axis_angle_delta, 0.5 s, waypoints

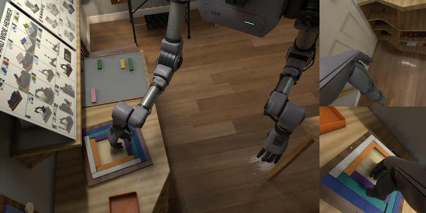R 481 -273 845, -28 22 -94, 74 -58 -35, 32, tips 15 23 124, 23 70 126, 5 70 125, -11 40 66, -27 38 59. L 224 299 915, -38 0 -92, -92 -1 38, 96, tips 15 12 123, 26 -105 124, 5 -106 125, -16 -106 122, -40 -102 103. Base. Camera 835 141 1881, -49 -29 -82, -48 87 -3

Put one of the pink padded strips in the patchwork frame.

right position: -5.5 -18.6 1.4; rotation: -0.59 -0.66 -0.46 10.7; gripper: 3.2; thumb: 0.0 0.0 0.0; index: 0.0 0.1 0.0; middle: 0.0 0.0 0.0; ring: 0.0 0.0 0.0; little: 0.0 0.0 0.0
left position: 0.0 0.0 0.0
base: 0.0 0.0 0.0
